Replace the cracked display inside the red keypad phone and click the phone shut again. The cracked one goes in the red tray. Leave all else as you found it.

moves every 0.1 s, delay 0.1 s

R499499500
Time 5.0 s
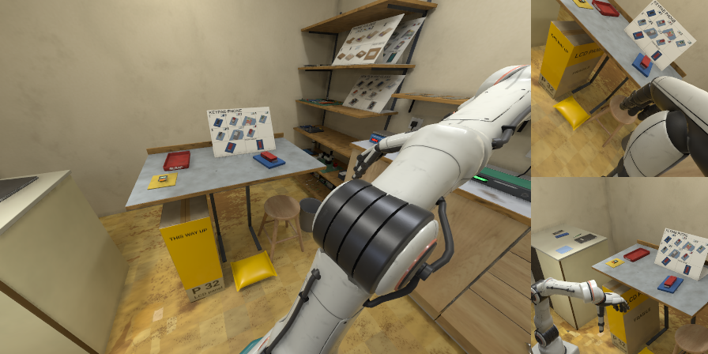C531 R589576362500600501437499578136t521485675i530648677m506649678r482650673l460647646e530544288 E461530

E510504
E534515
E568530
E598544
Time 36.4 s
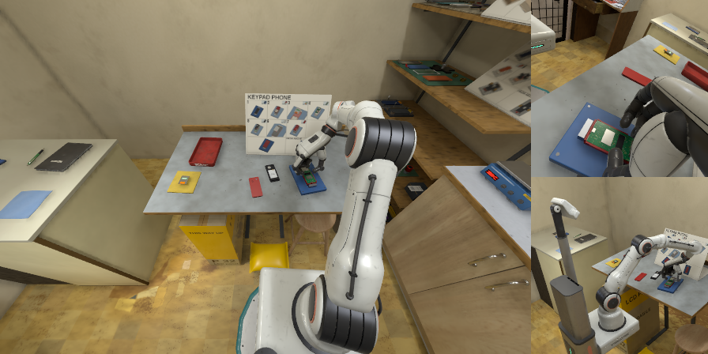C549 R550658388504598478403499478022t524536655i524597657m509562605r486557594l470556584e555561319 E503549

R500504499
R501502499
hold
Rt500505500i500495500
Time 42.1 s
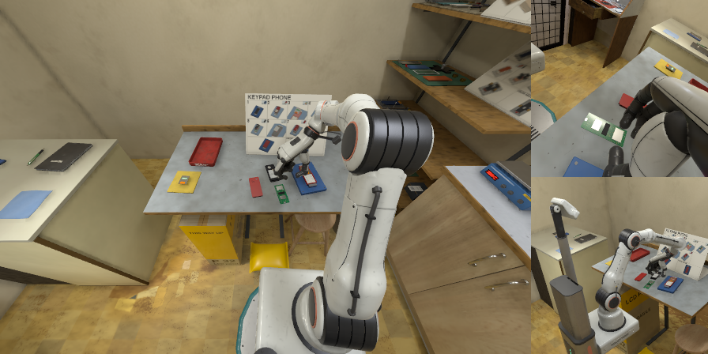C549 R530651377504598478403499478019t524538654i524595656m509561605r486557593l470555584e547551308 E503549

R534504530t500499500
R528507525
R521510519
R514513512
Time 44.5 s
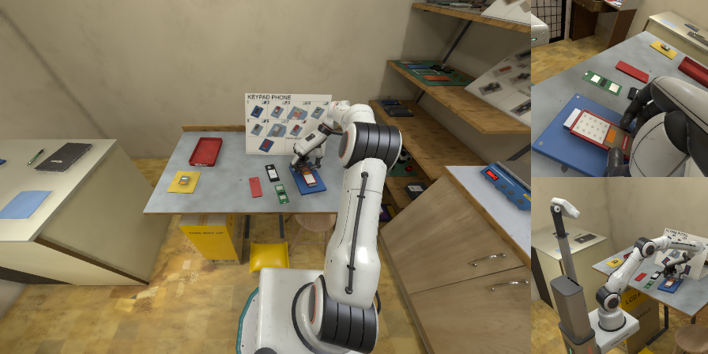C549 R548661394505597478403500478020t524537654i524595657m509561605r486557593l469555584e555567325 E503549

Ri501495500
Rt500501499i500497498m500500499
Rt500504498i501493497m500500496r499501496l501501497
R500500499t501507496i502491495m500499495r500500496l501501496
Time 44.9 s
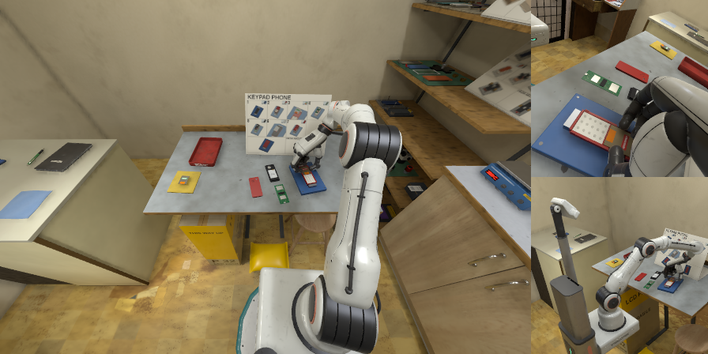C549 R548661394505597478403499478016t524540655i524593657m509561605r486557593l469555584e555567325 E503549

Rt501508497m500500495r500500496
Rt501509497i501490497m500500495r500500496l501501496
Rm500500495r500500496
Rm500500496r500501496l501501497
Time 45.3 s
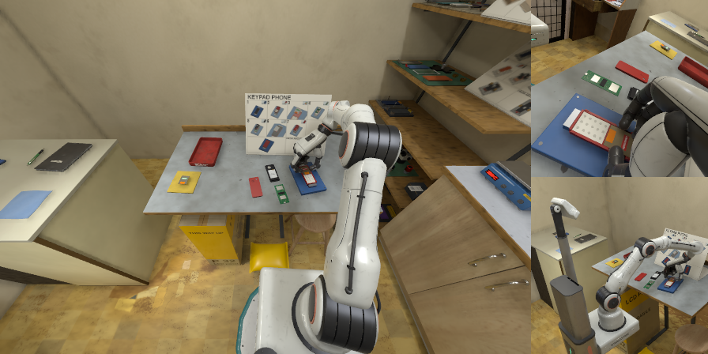C549 R548661394505597478403500478016t524539655i525592656m509561599r486557588l470556580e555567325 E503549

Ri502491496m500500496r500501496l500501497
Rt501510497m500500496r499501496l500501497
hold
R500499499m500501497r499501497l500501497
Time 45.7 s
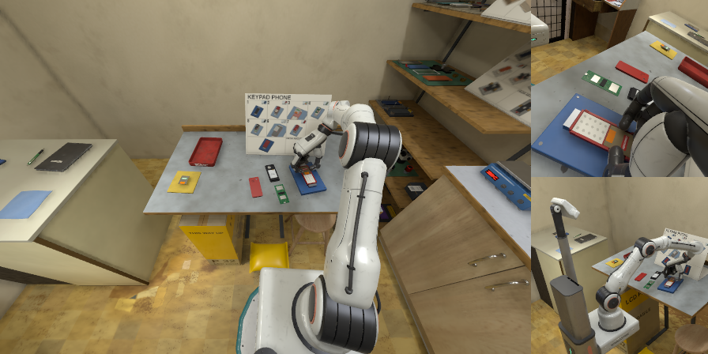C549 R548661394505597478403500478016t524540655i525592657m509561593r486558583l470558576e555567325 E503549

R500498499
R500497499
R501496499m500502498r500502499l500501499
R500494499
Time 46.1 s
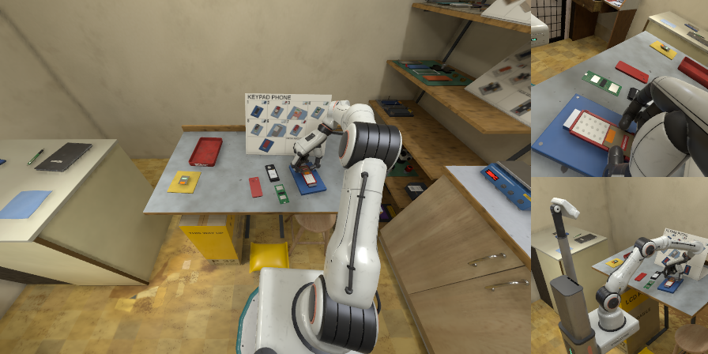C549 R548660394505597478403500478016t524540655i525592657m509562591r486558581l469559573e555567325 E503549

R499491499
R496487499500501500500r500502499
R492484500500502500500
R479484502500504500500
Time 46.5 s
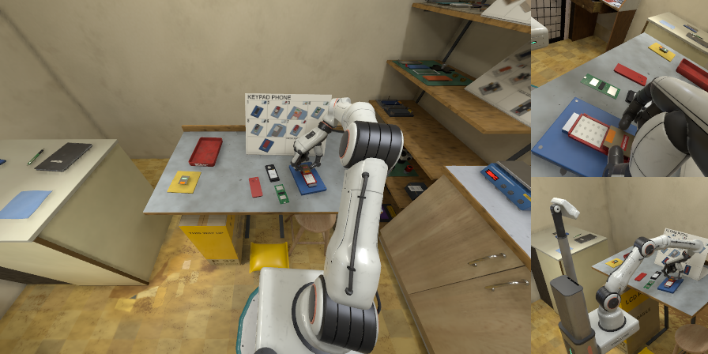C549 R548657394504597478402500478017t524540655i525592657m509564589r486560580l469560572e555566324 E503549

R466487503500506500500
R456492504500508500500
R451496505501509500500
R450498507501511500500
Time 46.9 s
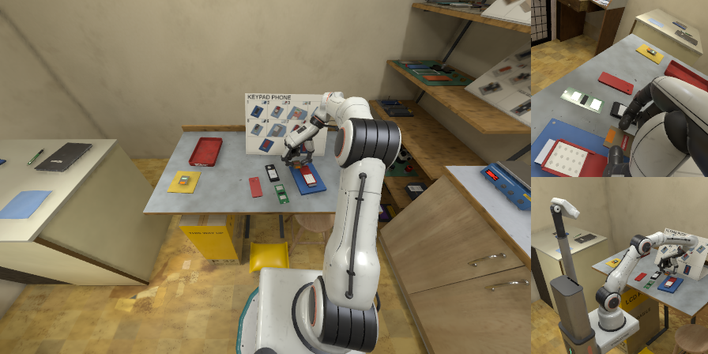C549 R534652396503597477401500487017t524540655i525592657m509564589r486561579l469560572e550562322 E503549

R452498508501512501500
R453499510501512501500
R451499510501513501500
R451499510502514501500
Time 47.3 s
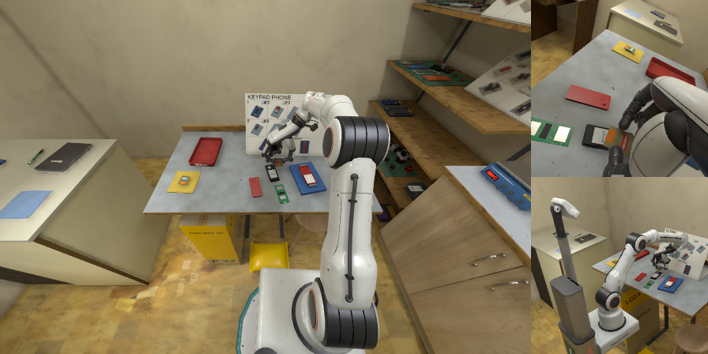C549 R513651400500597476400501503017t524540655i525592657m509564589r486561579l469560572e543560320 E503549

R451499511502515501500
R452500512502515501500
R451501512502515501500
R452501512502515501500
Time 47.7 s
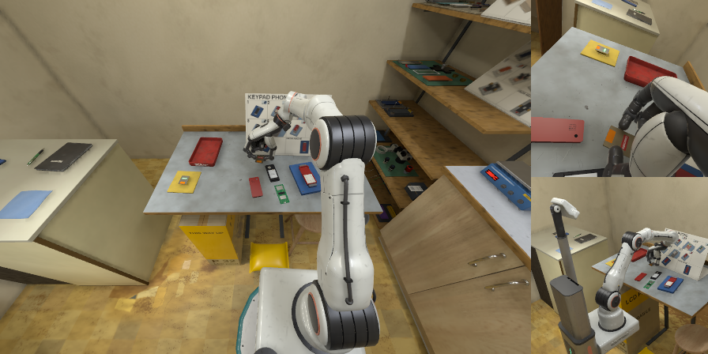C549 R491651405496597476403501524017t524540655i525592657m509564589r486561579l469560572e536559319 E503549

R454500513503515501500
R454500515503515501500
R454500516502515501500
R454499517502515501500
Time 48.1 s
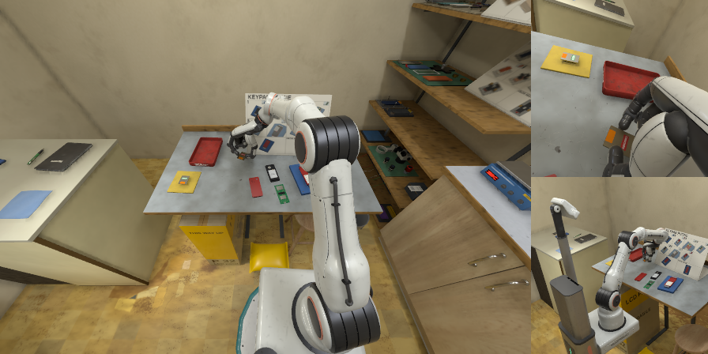C549 R470652411491597479410501545017t524540655i525592657m509564589r486561579l469560572e528560318 E503549

R454497519502515501500
R454497520502514501500
R455498520503513501500
R455499521503513501500
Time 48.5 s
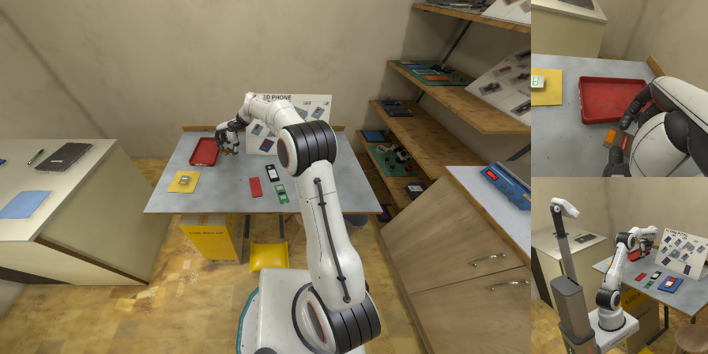C549 R450651420487597481422502562017t524540655i525592657m509564589r486561579l469560572e520564321 E503549

R455500522502512501500
R456505522502510501500
R458510521502509500500
R471519515502508500500
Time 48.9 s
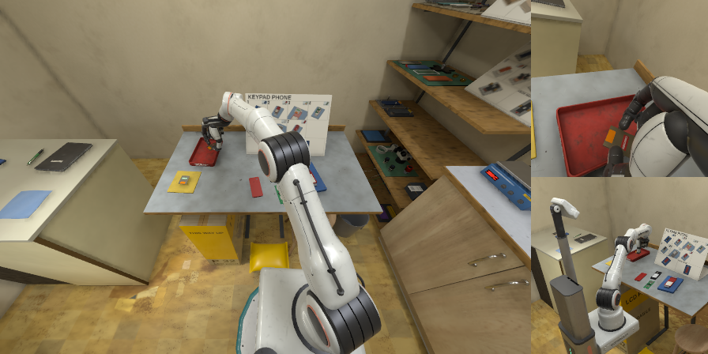C549 R429652429484597484434501575017t524540655i525592657m509564589r486561579l469560572e509576326 E503549

R483526509502507501500
R494526504
R499519502
R501512501
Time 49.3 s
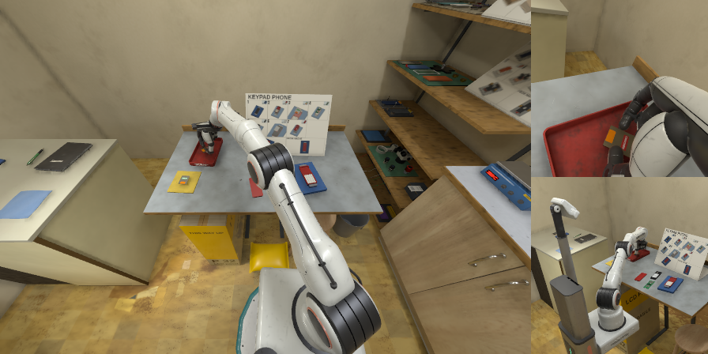C549 R421662434483597486440501580017t524540655i525592657m509564589r486561579l469560572e504586329 E503549

R501507500
R501503499
hold
R501500499
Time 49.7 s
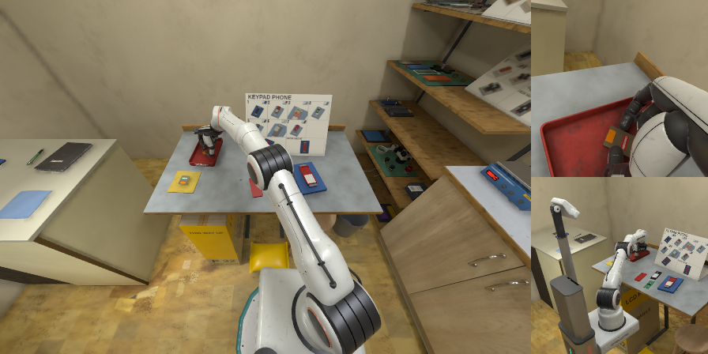C549 R420666434482597487441500580017t524540655i525592657m509564589r486561579l469560572e504587329 E503549

Rt501507497i501493497
Rt500502499i500498499
R501498499t500499500i500501500
Rt500498500i500502500
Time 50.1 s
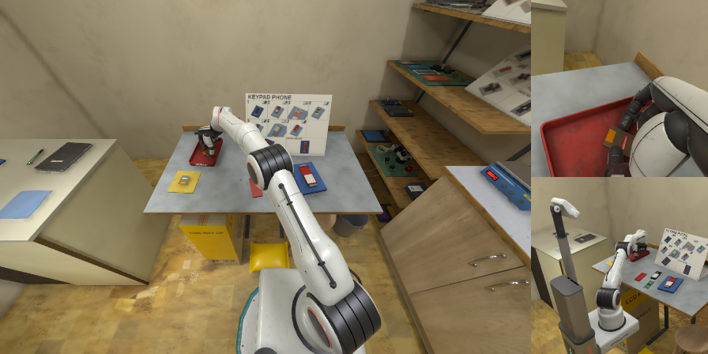C549 R420667434482597487441500580017t525540655i525592657m509564589r486561579l469560572e504587329 E503549

Rt500497500i500503500
R501498499t499497500i499504500m500499504r500499502l500499502
Rt499499500m500498509r500495505l501497507
Rm500497511r500499507l501498505
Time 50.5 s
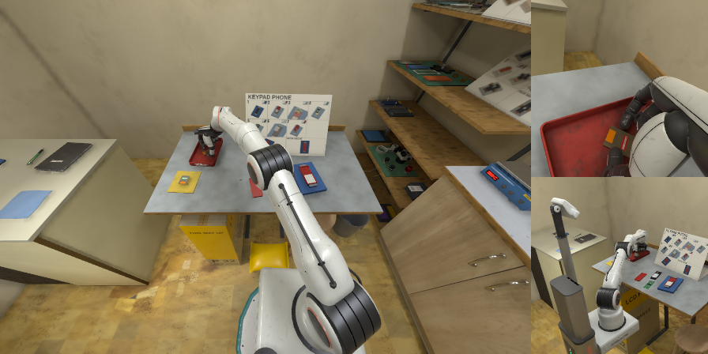C549 R420666434482597487441500580021t524537655i525595657m509564590r486561580l469560573e504587329 E503549

Rm500499510r500499505l501498507
Ri500500499m500500507r499502506l500500504
Rm500501505l500500502
R502498499r500500503l500500502
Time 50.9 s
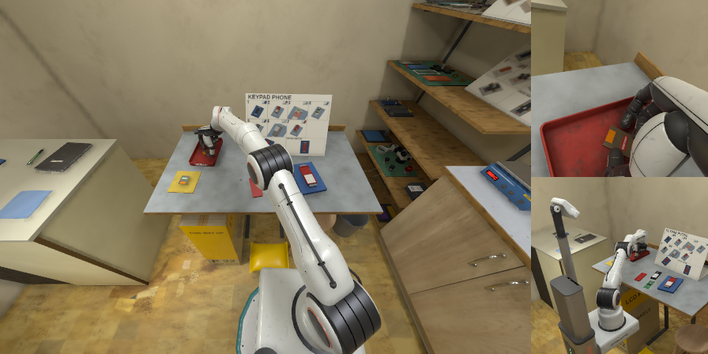C549 R420666434482597487441500580021t524537655i524597657m509561602r486559587l469557581e504587329 E503549

Rr500500502l501500502
Rr500499502
Rr500499502l501499502
hold
Rr500499501
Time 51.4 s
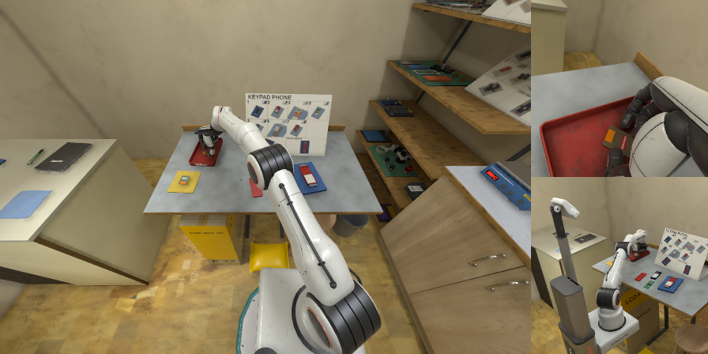C549 R421666434482597487441500580021t524537655i524597656m509562605r486558592l470556584e504586329 E503549

R501494498r500499501
R501486498r500499501
R501475495500498500500t500498500i500501500
R499467490500496500500
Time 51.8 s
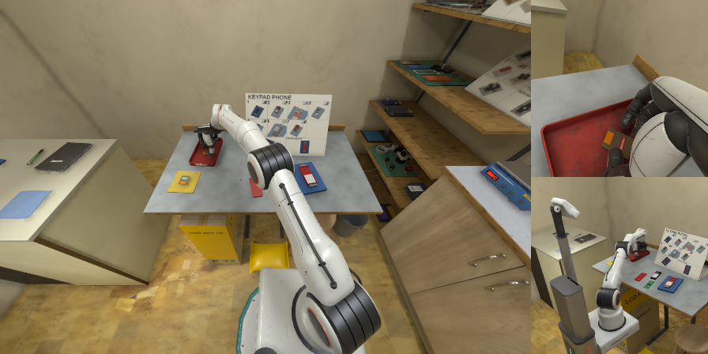C549 R421663434482597487440500580021t524537655i524597656m509562605r486557593l470556584e504585329 E503549

R495469481500492500500
R491478467500486500500
R489489460500482500500
R489494460500481500500
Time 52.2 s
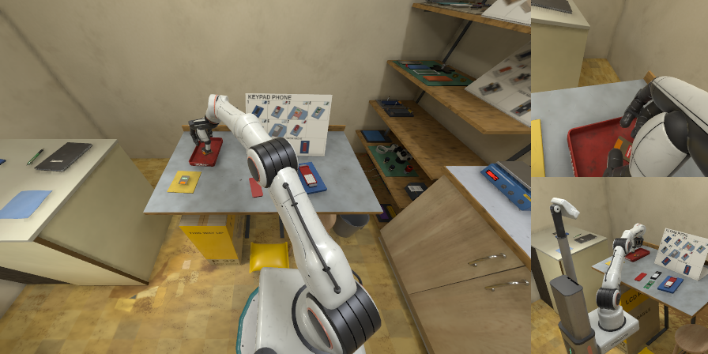C549 R418652424484598485428499570023t523535655i524598656m509562605r486557593l470556584e505578325 E503549

R490498462499482500500
R490499463498482500500
R491500464498481500500
R490499465499481500500
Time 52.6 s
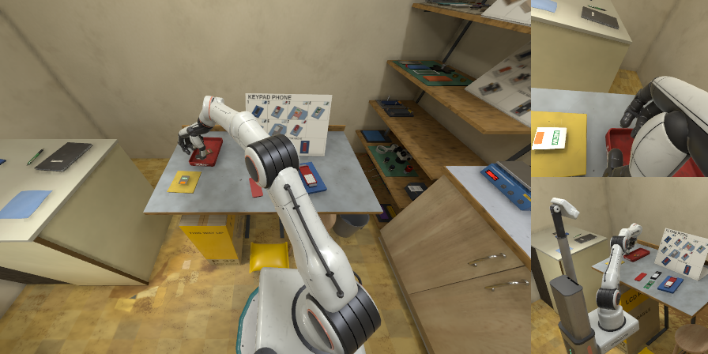C549 R413651408490598482412500548023t523535655i524598656m509562605r486557593l470556584e504573321 E503549

R490500463499482500500
R490502461498482500500
R490507461498483500500
R491514464499484500500
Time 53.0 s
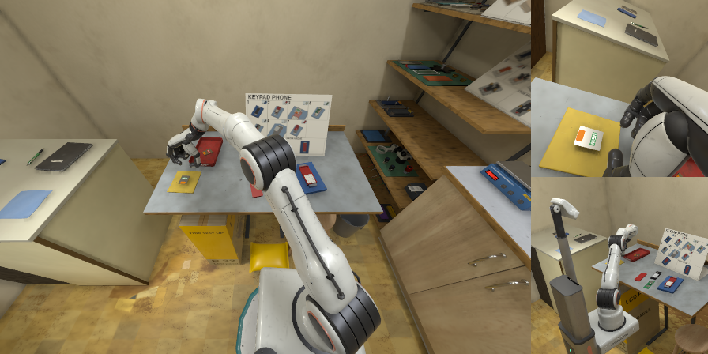C549 R409652392495598479402500522023t523535655i524598656m509562605r486557593l470556584e502572319 E503549

R495518474499488500500
R498519487499492500500
R500515496499496500500
R500509499
